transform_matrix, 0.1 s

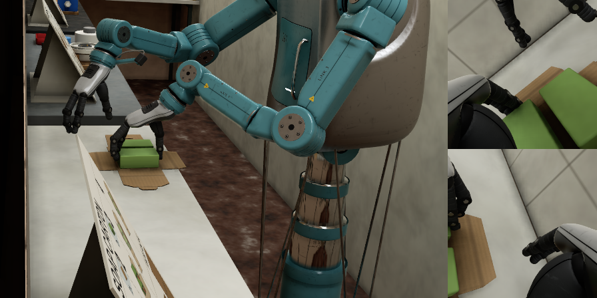R 579 -99 73, -8 -6 -100, 78 61 -10, 96, tips 15 -12 123, 21 106 124, 4 106 125. L 482 14 29, 5 -11 -99, -100 0 -5, 86, tips 15 2 125, 21 -101 126, 4 -97 126. Camera 749 1558 549, -28 -91 -30, -96 27 8
right matrix: -0.617 0.784 -0.075 0.579 0.787 0.614 -0.058 -0.099 0.000 -0.095 -0.995 0.073; gripper: 0.096; thumb: 0.015 -0.012 0.123; index: 0.021 0.106 0.124; middle: 0.004 0.106 0.125
left matrix: -0.008 -0.999 0.047 0.482 -0.994 0.003 -0.105 0.014 0.105 -0.048 -0.993 0.029; gripper: 0.086; thumb: 0.015 0.002 0.125; index: 0.021 -0.101 0.126; middle: 0.004 -0.097 0.126

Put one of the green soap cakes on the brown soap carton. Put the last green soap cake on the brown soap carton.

right matrix: -0.614 0.786 -0.074 0.578 0.789 0.611 -0.059 -0.099 -0.001 -0.094 -0.996 0.073; index: 0.021 0.105 0.124
left matrix: -0.008 -0.999 0.048 0.482 -0.994 0.003 -0.106 0.015 0.106 -0.048 -0.993 0.029; gripper: 0.074; thumb: 0.015 0.003 0.125; index: 0.021 -0.102 0.126; middle: 0.004 -0.098 0.126
